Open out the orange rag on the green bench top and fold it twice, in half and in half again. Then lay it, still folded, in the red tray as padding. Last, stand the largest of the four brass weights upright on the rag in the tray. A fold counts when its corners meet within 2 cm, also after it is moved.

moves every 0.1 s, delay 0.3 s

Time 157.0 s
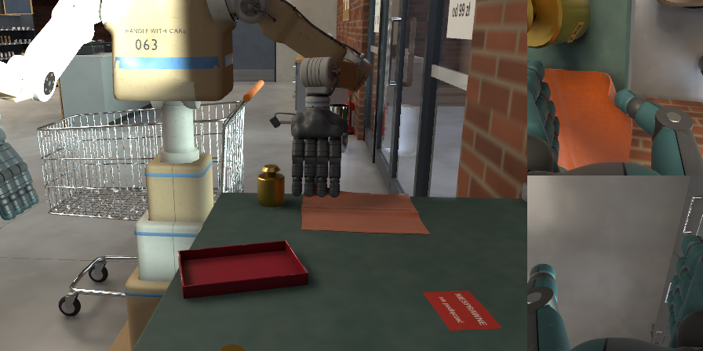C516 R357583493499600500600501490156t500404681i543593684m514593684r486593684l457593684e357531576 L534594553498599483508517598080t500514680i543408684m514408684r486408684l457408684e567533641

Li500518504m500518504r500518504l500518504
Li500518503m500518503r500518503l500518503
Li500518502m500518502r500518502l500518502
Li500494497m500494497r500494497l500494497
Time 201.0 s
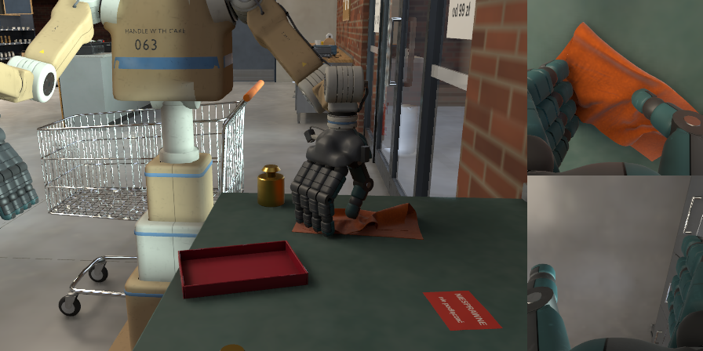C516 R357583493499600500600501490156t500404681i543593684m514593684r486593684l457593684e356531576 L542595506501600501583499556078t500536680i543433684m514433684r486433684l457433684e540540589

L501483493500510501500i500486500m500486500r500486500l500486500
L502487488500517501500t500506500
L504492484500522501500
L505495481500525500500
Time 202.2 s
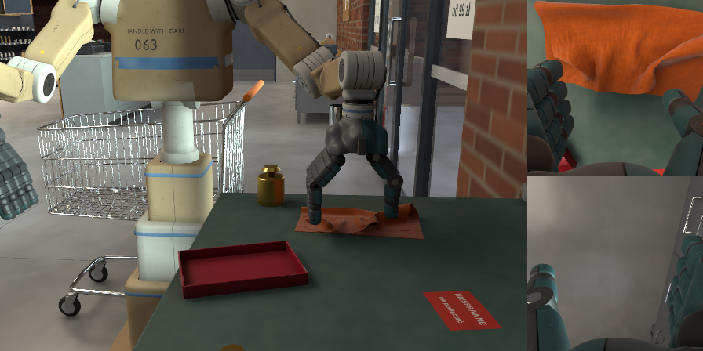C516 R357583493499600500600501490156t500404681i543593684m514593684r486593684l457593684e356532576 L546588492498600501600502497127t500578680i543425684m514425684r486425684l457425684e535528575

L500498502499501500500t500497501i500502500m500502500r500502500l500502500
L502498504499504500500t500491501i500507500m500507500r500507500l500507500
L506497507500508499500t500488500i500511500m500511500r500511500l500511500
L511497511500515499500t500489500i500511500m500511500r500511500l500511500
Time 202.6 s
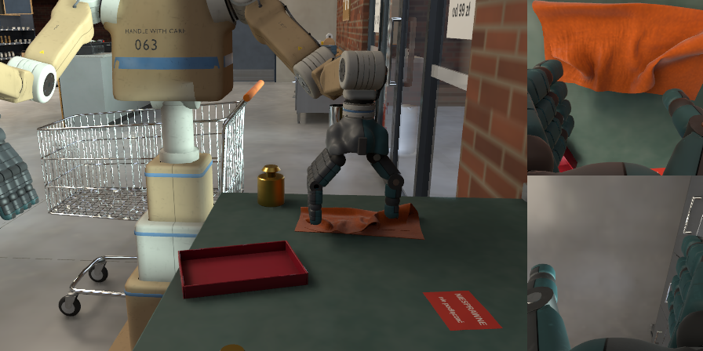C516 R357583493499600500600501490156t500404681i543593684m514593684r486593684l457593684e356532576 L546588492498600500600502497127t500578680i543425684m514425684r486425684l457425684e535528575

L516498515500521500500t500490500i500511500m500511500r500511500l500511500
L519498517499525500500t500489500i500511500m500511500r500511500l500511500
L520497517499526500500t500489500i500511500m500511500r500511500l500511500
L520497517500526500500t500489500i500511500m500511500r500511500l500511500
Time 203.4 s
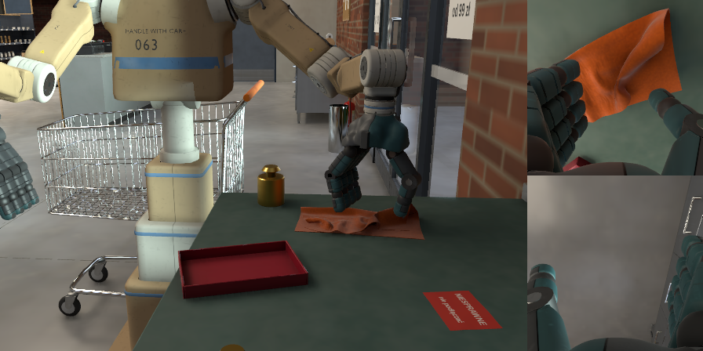C516 R357583493499600500600501490156t500404681i543593684m514593684r486593684l457593684e356531576 L559587502499600500582501443084t500558681i543448684m514448684r486448684l457448684e545529584

L508497509500511500500t500495500i500503500m500503500r500503500l500503500
L503498505500505500500t500499499i500501499m500501499r500501499l500501499
L500498503t500492499i500503499m500503499r500503499l500503499
Lt500498500i500501500m500501500r500501500l500501500
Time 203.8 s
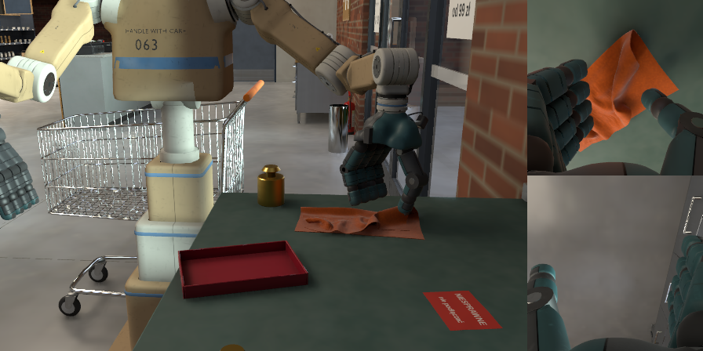C516 R357583493499600500600501490156t500404681i543593684m514593684r486593684l457593684e356531576 L566587507499600501560501420067t500549681i543457684m514457684r486457684l457457684e551528589

Lt500495500i500502500m500502500r500502500l500502500
Lt500499500i500501500m500501500r500501500l500501500
L499500501
L499504501
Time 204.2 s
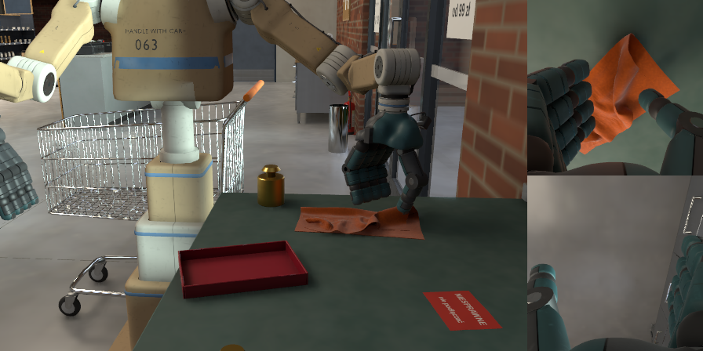C516 R357583493499600500600501490156t500404681i543593684m514593684r486593684l457593684e356531576 L567587507499600501559501419061t500545680i543459684m514459684r486459684l457459684e551528590

L499509500
L499513500
L499514501
L499511501
L499507501
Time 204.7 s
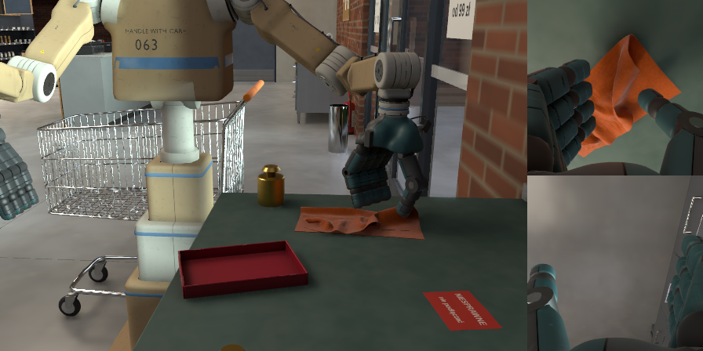C516 R357583493499600500600501490156t500404681i543593684m514593684r486593684l457593684e356531576 L567590507499600501559501419059t500544680i543459683m514459683r486459683l457459683e550529589

L498502502
L498502503
L499501502500500500500
L499501502
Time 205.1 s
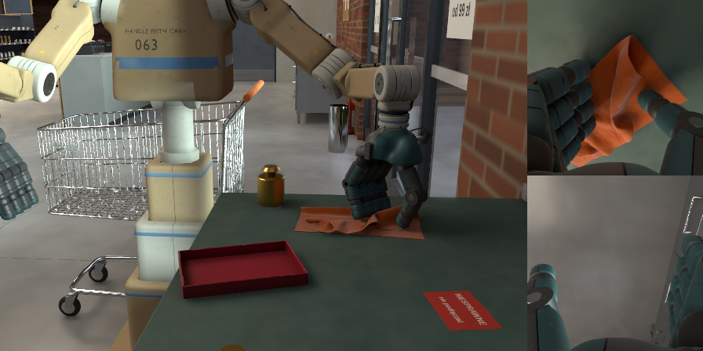C516 R357583493499600500600501490156t500404681i543593684m514593684r486593684l457593684e356531576 L567595506499600500559501419059t500544680i543459683m514459683r486459683l457459683e548530588

hold
hold
L499501503500500500500t500501501r500499500l500499500
hold
L499501503500500500500
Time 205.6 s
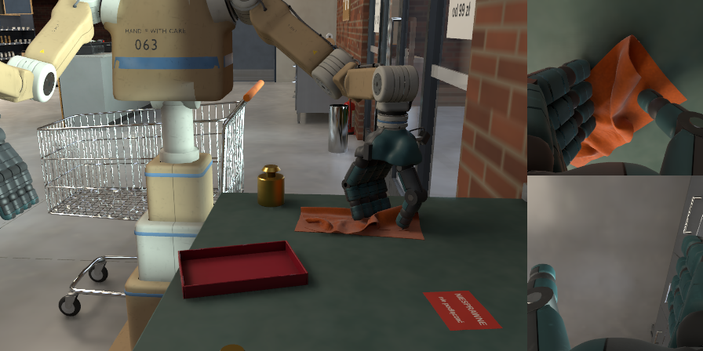C516 R357583493499600500600501490156t500404681i543593684m514593684r486593684l457593684e356531576 L567595506500600500559500419059t500544680i543459683m514459683r486459683l457459683e548531589

L499502502m500499500
hold
hold
Lt500512500
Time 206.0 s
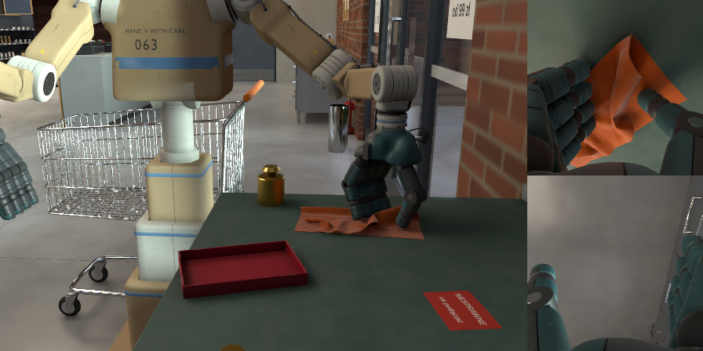C516 R357583493499600500600501490156t500404681i543593684m514593684r486593684l457593684e356531576 L567595506500600499559499419059t500544680i543459683m514459683r486459683l457459683e549531589

Lt500528499
hold
Lt500523499
Lt500517499
Lt500513500
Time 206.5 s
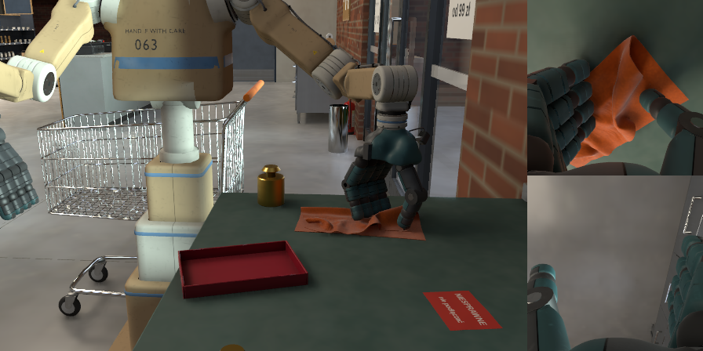C516 R357583493499600500600501490156t500404681i543593684m514593684r486593684l457593684e356531576 L567596506500600499559499419070t500555681i543459683m514459683r486459683l457459683e549531589

L498501503t500510500
hold
hold
hold
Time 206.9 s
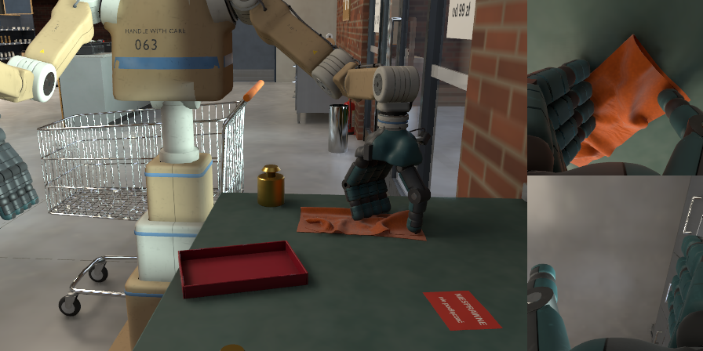C516 R357583493499600500600501490156t500404681i543593684m514593684r486593684l457593684e356531576 L567596506500600500559500419088t500573680i543459683m514459683r486459683l457459683e548531589

hold
hold
hold
hold
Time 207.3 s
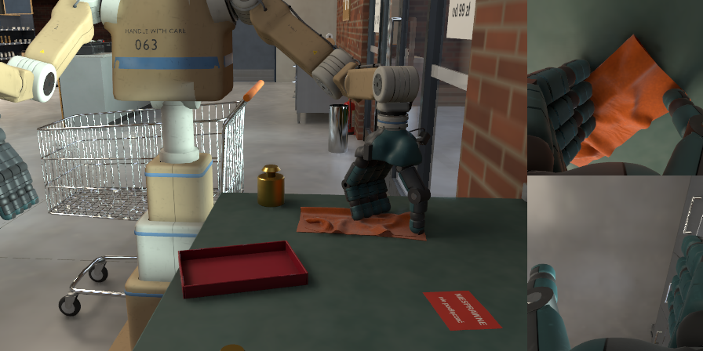C516 R357583493499600500600501490156t500404681i543593684m514593684r486593684l457593684e356531576 L567596506500600500559500419094t500579680i543459683m514459683r486459683l457459683e548531589

L499501502
L499501502500500500500
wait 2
Lt500507501
hold
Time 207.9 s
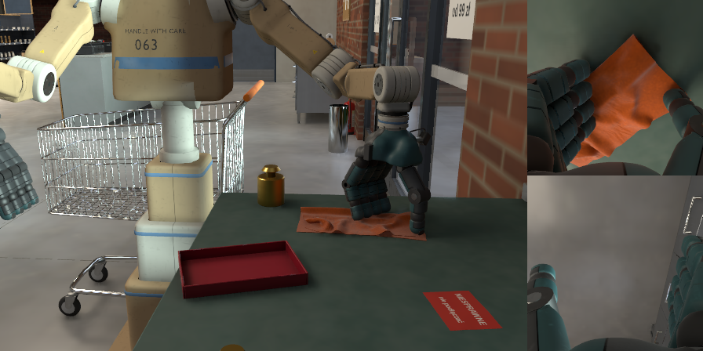C516 R357583493499600500600501490156t500404681i543593684m514593684r486593684l457593684e356531576 L567596506499600500559501419094t500579680i543459683m514459683r486459683l457459683e548531589

Lt500508500
hold
hold
hold
hold
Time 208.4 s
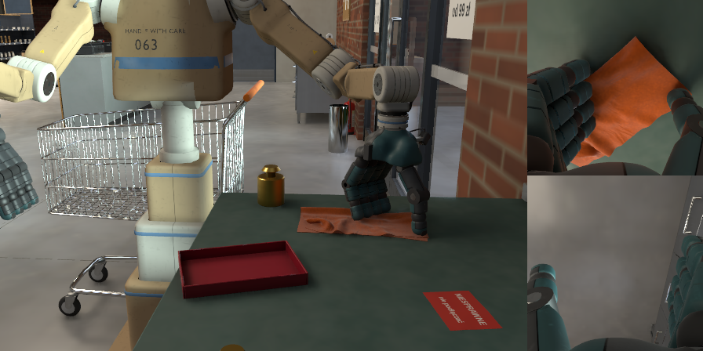C516 R357583493499600500600501490156t500404681i543593684m514593684r486593684l457593684e356531576 L567596506500600500559500419100t500585681i543459683m514459683r486459683l457459683e548531589

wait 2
L499497503t500482499i500472500m500467499r500467499l500467499
L499493503t500481498i500471500m500460498r500460498l500460498
L499485502500498499500t500480498i500475500m500463498r500467499l500468499
L498479502500494499500t500491499m500487499r500489500l500490500
L496480502500485500500t500501500m500501500r500501500l500501500
L494486502500474500500t500505501m500504501r500504501l500504501
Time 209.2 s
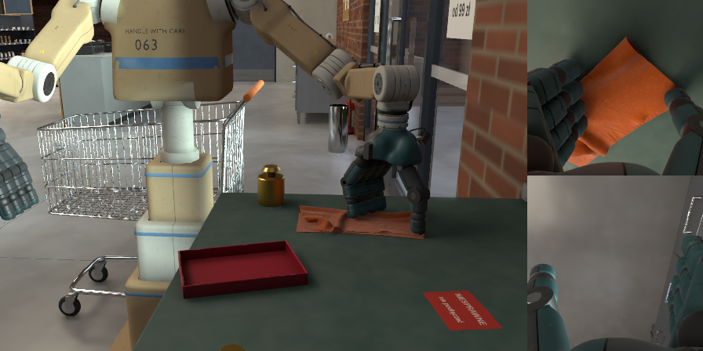C516 R358583493499600500600501490156t500404681i543593684m514593684r486593684l457593684e356531576 L567594507500600500559500419116t500574681i543432683m514432683r486432683l457432683e549530589

L492492502500464500500
L491496503500456500500m500502500r500502500l500502500
L490497504500453501500
L490497504500452500500
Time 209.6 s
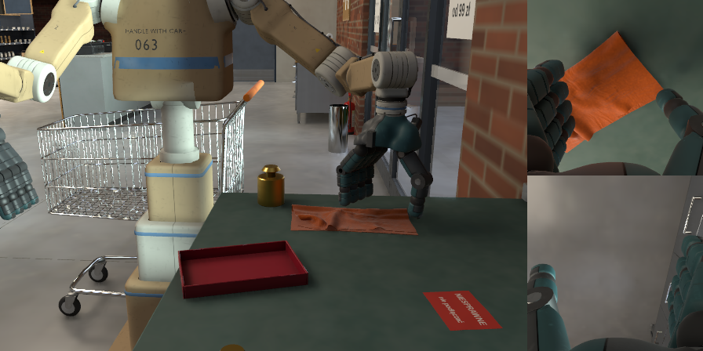C516 R357583493499600500600501490156t500404681i543593684m514593684r486593684l457593684e356531576 L565588507500600500576500435117t500570680i543428683m514428683r486428683l457428683e550529590

L490498503500452500500
L490498503500452500500
L490498503500452501500
L490498503500452501500
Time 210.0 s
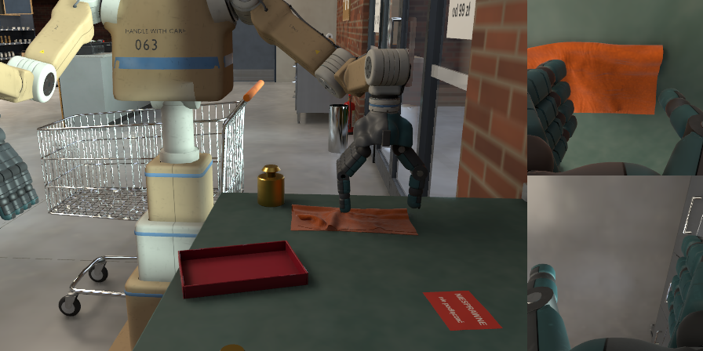C516 R357583493499600500600501490156t500404681i543593684m514593684r486593684l457593684e356531576 L562587507500600500600500498118t500573680i543430683m514430683r486430683l457430683e550531591

L490497503500452500500
L490497503501452500500
L490498503500452501500
L490498503500452501500
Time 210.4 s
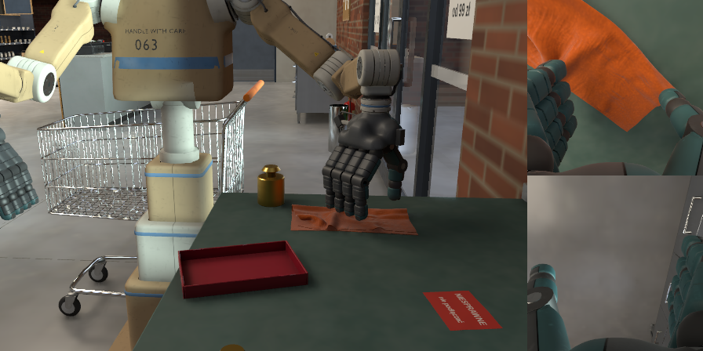C516 R357583493499600500600501490156t500404681i543593684m514593684r486593684l457593684e356531576 L557588508500600500570500572118t500573680i543430683m514430683r486430683l457430683e549533592

L491498503500452500500
L490497503500453500500
L490497503500452500500
L490498503500452500500
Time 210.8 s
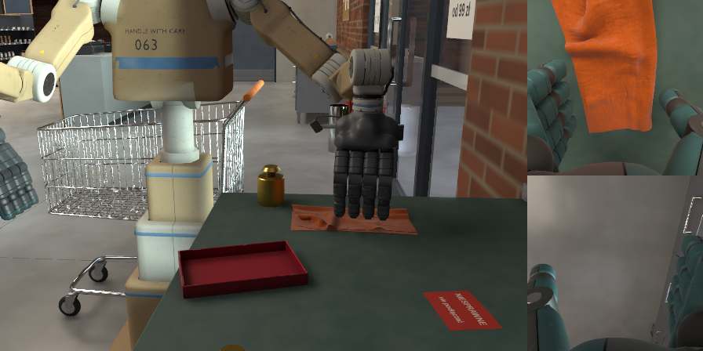C516 R357583493499600500600501490156t500404681i543593684m514593684r486593684l457593684e356531576 L554588509500600500513500599118t500573680i543430683m514430683r486430683l457430683e549534592

L490498503500452501500
L490498503500452501500
L490497503500452500500
L490497502500452500500
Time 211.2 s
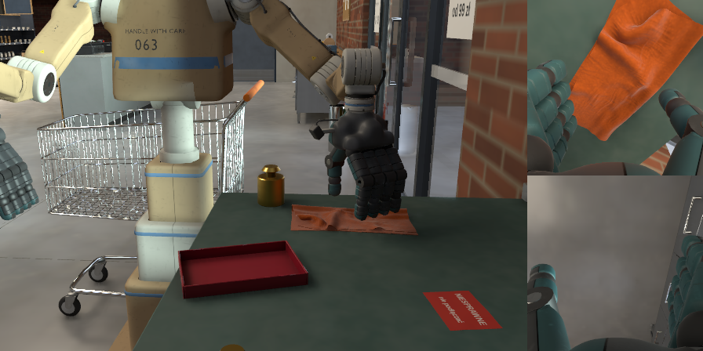C516 R357583493499600500600501490156t500404681i543593684m514593684r486593684l457593684e356531576 L550587509501600500444500583118t500573680i543430683m514430683r486430683l457430683e547535592

L491497502500452500500
L491498503500453500500
L491498503500455500500
L491498503500459500500
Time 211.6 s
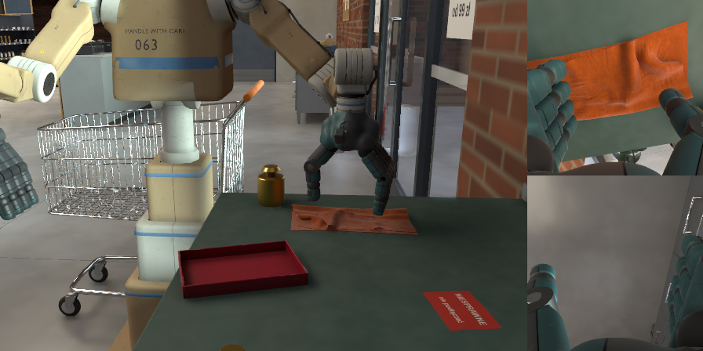C516 R357583493499600500600501490156t500404681i543593684m514593684r486593684l457593684e356531576 L545587510500600500401500515118t500573680i543430683m514430683r486430683l457430683e546537592

L493498502500469500500
L495498502500480500500
L498497502500490501500
hold
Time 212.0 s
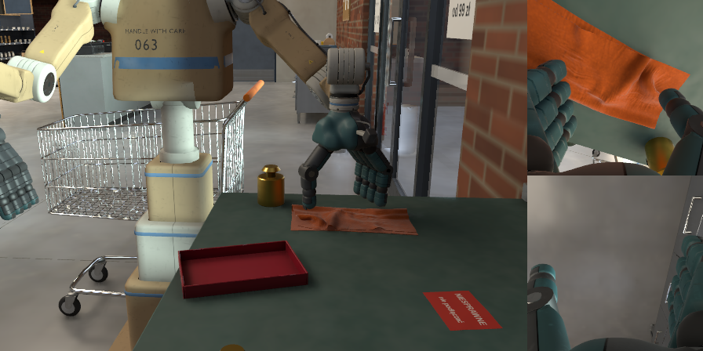C516 R357583493499600500600501490156t500404681i543593684m514593684r486593684l457593684e356531576 L542587510500600500409500458118t500573680i543430683m514430683r486430683l457430683e545538593

L500498501
hold
L498498501
L497501503
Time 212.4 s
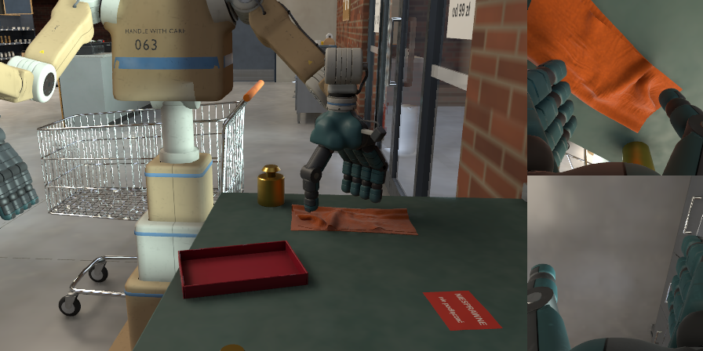C516 R357583493499600500600501490156t500404681i543593684m514593684r486593684l457593684e356531576 L541587511499600500419500441118t500573680i543430683m514430683r486430683l457430683e545538593

L496504504
L495509505
L493513505
L493514505
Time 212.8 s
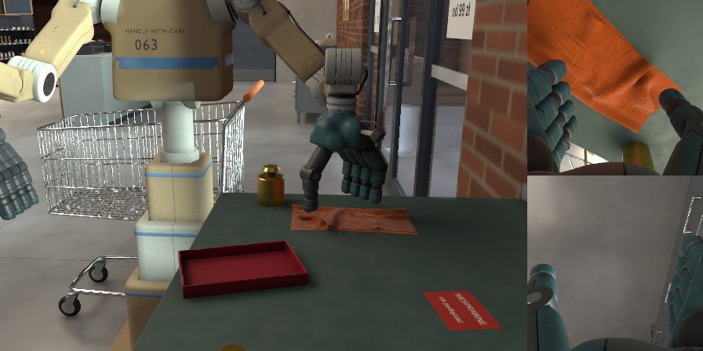C516 R357583493499600500600501490156t500404681i543593684m514593684r486593684l457593684e356531576 L541588511500600500419500441118t500573680i543430683m514430683r486430683l457430683e544539593

L495512504
L497508503
L498504502
hold
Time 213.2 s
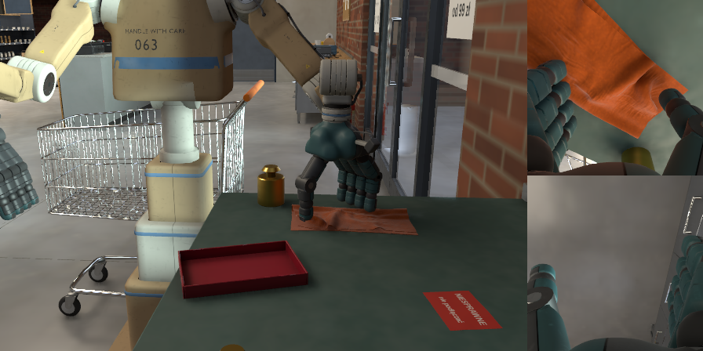C516 R357583493499600500600501490156t500404681i543593684m514593684r486593684l457593684e356531576 L539593512499600500419500441118t500573680i543430683m514430683r486430683l457430683e542542595

hold
Lt500508501
Lt500494505
Lt500494505
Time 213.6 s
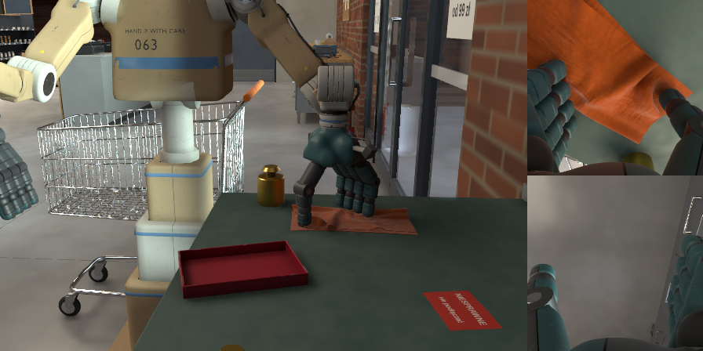C516 R357583493499600500600501490156t500404681i543593684m514593684r486593684l457593684e356531576 L538596512500600500419500441118t500573680i543429683m514429683r486429683l457429683e541543595

Lt500497504
Lt500502502
Lt500505501
Lt500506500
Lt500507500
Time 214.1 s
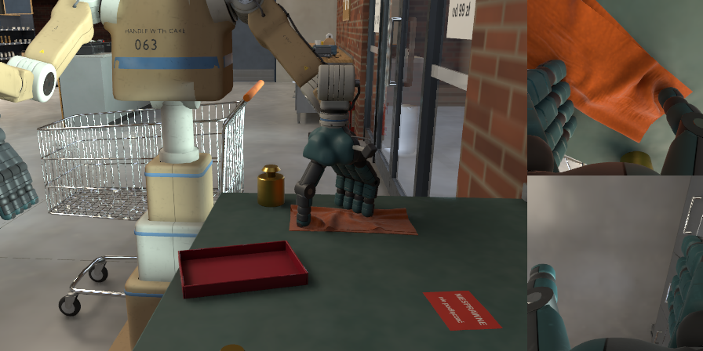C516 R357583493499600500600501490156t500404681i543593684m514593684r486593684l457593684e356531576 L538595512499600499419499442119t500574684i543429683m514429683r486429683l457429683e542543596

Lt500508499
Lt500508499
Lt500509498
Lt500509498
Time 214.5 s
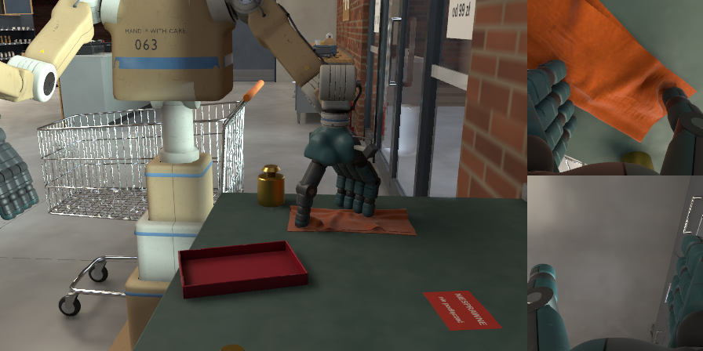C516 R357583493499600500600501490156t500404681i543593684m514593684r486593684l457593684e357531576 L538595512499600499419498441125t500580684i543429683m514429683r486429683l457429683e542543596

Lt500509497
Lt500508497
hold
hold
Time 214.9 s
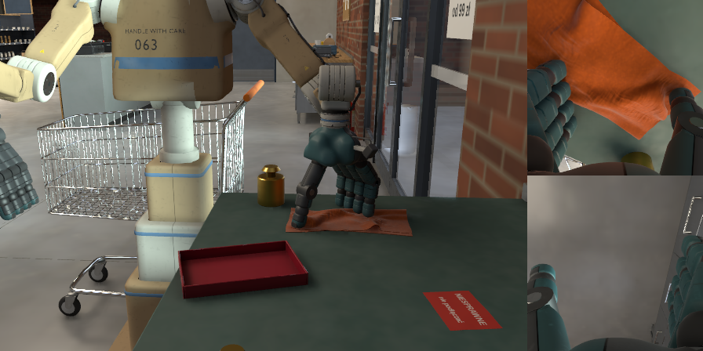C516 R357583493499600500600501490156t500404681i543593684m514593684r486593684l457593684e356531576 L538596512499600499419499441134t500590683i543430683m514430683r486430683l457430683e542543596

hold
L499500503499500501500
L500499503499500502500
hold
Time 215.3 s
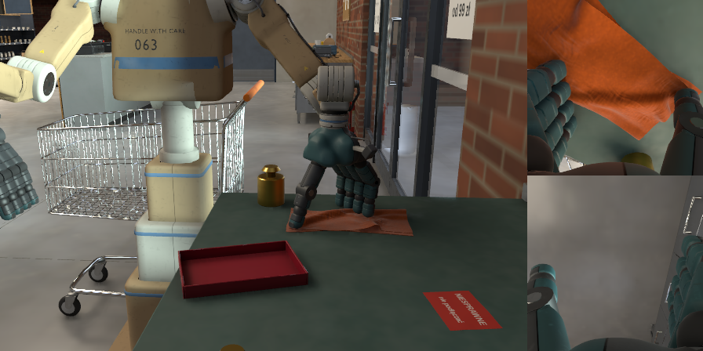C516 R357583493499600500600501490156t500404681i543593684m514593684r486593684l457593684e356531576 L538596512500600500419500441140t500595681i543430683m514430683r486430683l457430683e541543595

hold
hold
L499499502
L499495502
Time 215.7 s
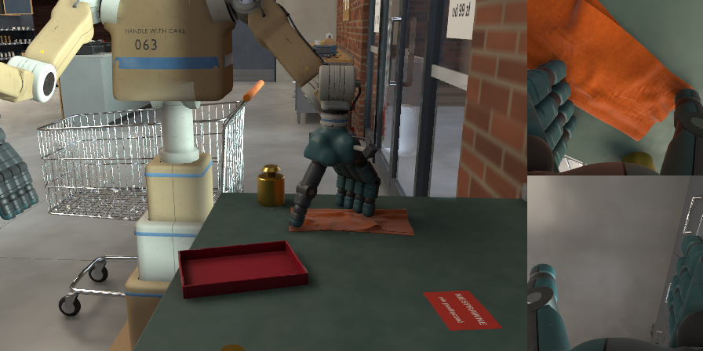C516 R357583493499600500600501490156t500404681i543593684m514593684r486593684l457593684e356531576 L538596513499600499419499442140t500596680i543430683m514430683r486430683l457430683e542543596

L499489502
L499485501
L499485501
L499490502
hold
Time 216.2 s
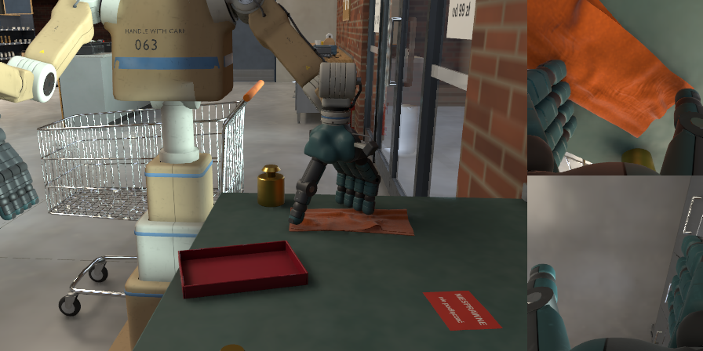C516 R358583493499600500600501490156t500404681i543593684m514593684r486593684l457593684e356531576 L538593513498600499419498442140t500596680i543430683m514430683r486430683l457430683e543542596

hold
hold
L501498501499502500500t500494500i500506500m500506500r500506500l500506500
L502497500499505500500t500489500i500512500m500512500r500512500l500512500
L504496500500509500500t500488500i500512500m500512500r500512500l500512500
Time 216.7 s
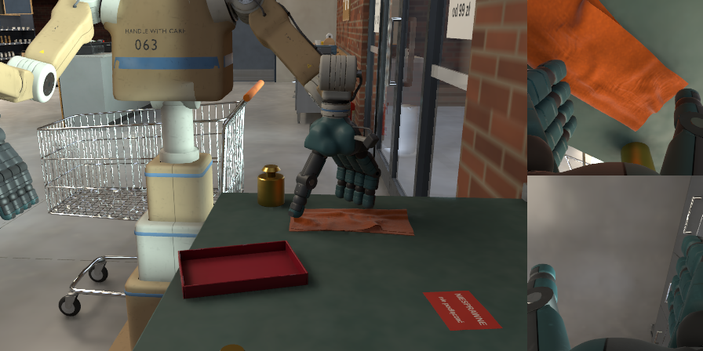C516 R357583493499600500600501490156t500404681i543593684m514593684r486593684l457593684e356531576 L538591513498600499419498441140t500596680i543430683m514430683r486430683l457430683e544541596

L506495499500512499500t500489499i500512500m500512500r500512500l500512500
L507495499500514499500t500490499i500512500m500512500r500512500l500512500
L508495498500516499500t500490499i500512500m500512500r500512500l500512500
L508495498500517499500t500489500i500512500m500512500r500512500l500512500
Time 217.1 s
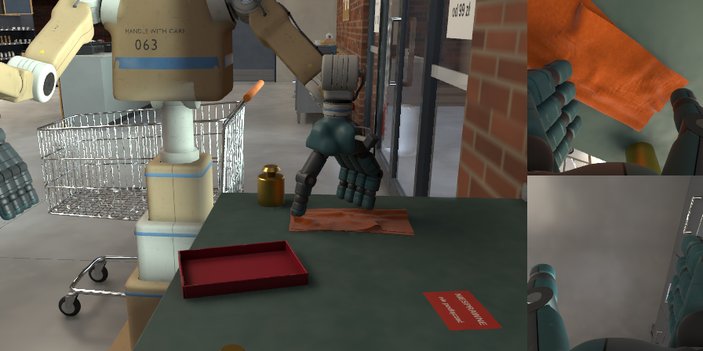C516 R357583493499600500600501490156t500404681i543593684m514593684r486593684l457593684e356531576 L540590512498600499413498450120t500586681i543440683m514440683r486440683l457440683e545540595

L508495499500516499500t500489500i500512500m500512500r500512500l500512500
L508495499500516499500t500488500i500512500m500512500r500512500l500512500
L508495499500516499500t500488500i500511500m500511500r500511500l500511500
L507495499500515500500t500489500i500505500m500505500r500505500l500505500
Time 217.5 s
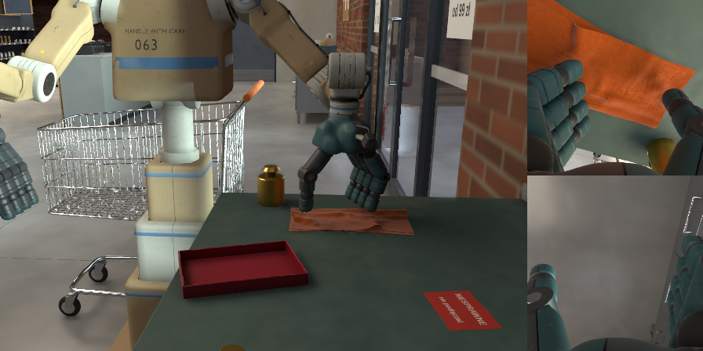C516 R357583493499600500600501490156t500404681i543593684m514593684r486593684l457593684e356531576 L543589511499600500405499469099t500576680i543452683m514452683r486452683l457452683e545539594

L506495499499513500500t500488500i500504500m500504500r500504500l500504500
L505496499499510499500t500488500
L503496500500507499500t500488500
Lt500488500
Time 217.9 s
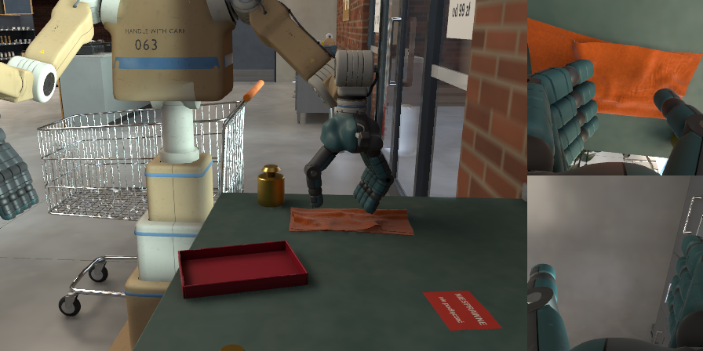C516 R357583493499600500600501490156t500404681i543593684m514593684r486593684l457593684e356531576 L547588510499600500400499496073t500563681i543464684m514464684r486464684l457464684e547536593

Lt500488500
Lt500488500
Lt500488500
Lt500497500i500502500m500502500r500502500l500502500
